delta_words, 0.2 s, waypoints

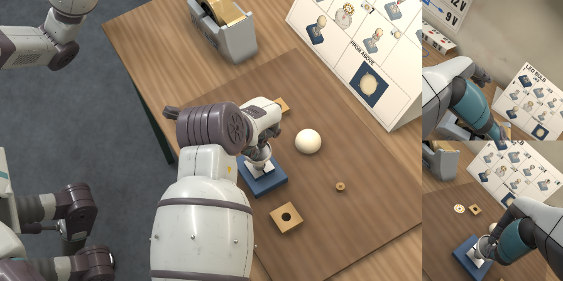R -22 834 504, 1 100 0, 67 0 74, 0, tips 22 43 154, 25 70 156, 9 56 79. L -149 734 964, 75 40 -53, -54 -10 -84, 119, tips 21 13 152, 30 -130 154, 6 -130 154. Camera 957, -12 84 53, 99 14 0

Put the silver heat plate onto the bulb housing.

R right 0 open 4t501497500i500503500m500500500 L right 0
